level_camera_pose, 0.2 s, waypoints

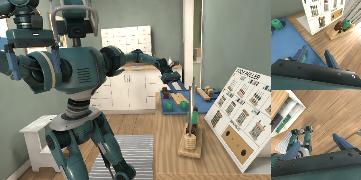R -292 62 535, 0 100 0, -58 0 -82, 110. L 234 273 998, 39 69 -61, -84 -1 -55, 62. Base. Camera 408, -2 25 97, 100 7 0
R427516384500600500442500418110 L558568499539569439416499445062 B500500500

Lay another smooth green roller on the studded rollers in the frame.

L562571509532568434410500456062
